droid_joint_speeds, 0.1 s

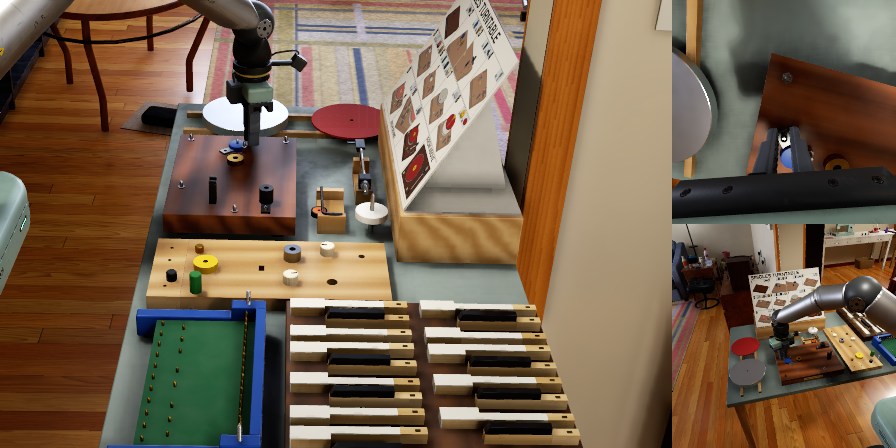R joints -53 54 -13 74 13 54 19, 486 455 824, 0 0 -100, 32 -95 0, 13. Torso joints 484. Base. Camera 542 -1275 1673, 5 86 -51, 100 -4 5

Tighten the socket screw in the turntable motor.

[0.10, -0.01, 0.20, 0.00, -0.21, -0.02, -1.25, 0.88, 0.005, 0.000, 0.000, 0.00]
